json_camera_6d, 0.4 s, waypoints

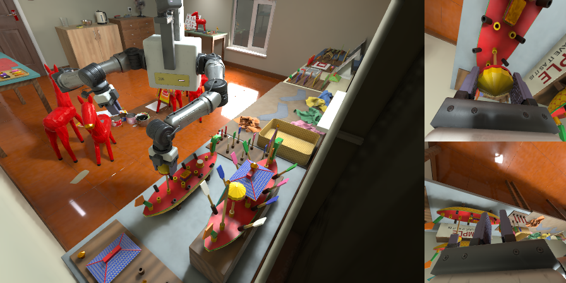R -439 -143 917, 21 70 68, -3 -69 72, 20. L -183 104 793, -4 79 62, 93 25 -26, 58. Base. Camera 1552, 4 -79 -62
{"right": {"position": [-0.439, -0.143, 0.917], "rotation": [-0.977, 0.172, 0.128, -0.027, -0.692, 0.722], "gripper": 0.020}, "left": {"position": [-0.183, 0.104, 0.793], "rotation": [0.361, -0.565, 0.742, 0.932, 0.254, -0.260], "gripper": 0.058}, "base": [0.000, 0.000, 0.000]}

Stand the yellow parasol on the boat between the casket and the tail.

{"right": {"position": [-0.439, -0.143, 0.917], "rotation": [-0.977, 0.172, 0.128, -0.027, -0.692, 0.721], "gripper": 0.020}, "left": {"position": [-0.184, 0.105, 0.794], "rotation": [0.361, -0.565, 0.742, 0.932, 0.254, -0.260], "gripper": 0.048}, "base": [0.000, 0.000, 0.000]}
